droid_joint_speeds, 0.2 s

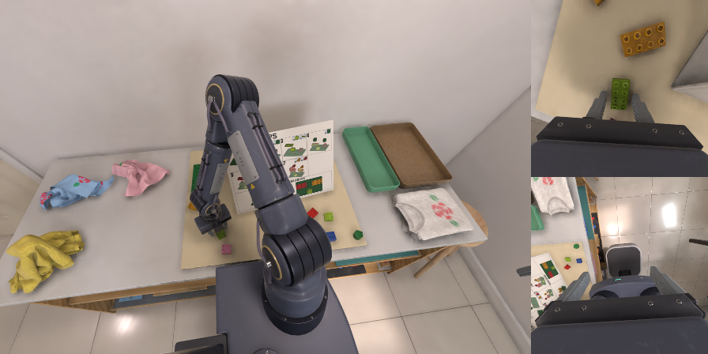R joints -32 28 22 76 -22 94 55, 375 32 485, 0 0 -100, 0 -100 0, 110. L joints 113 44 -22 120 90 27 -98, -150 413 31, 0 0 -100, 91 42 0, 45. Torso joints 589. Base. Head 82 55. Camera -19 73 832, 8 57 -82, 99 -14 0

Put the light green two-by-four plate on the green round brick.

[0.00, 0.00, 0.00, 0.00, 0.00, 0.00, 0.00, 0.00, 0.00, 0.09, 0.03, -0.07, 0.07, -0.01, -0.01, 0.61, 0.000, 0.000, 0.000, 0.00, 0.00, 0.00]
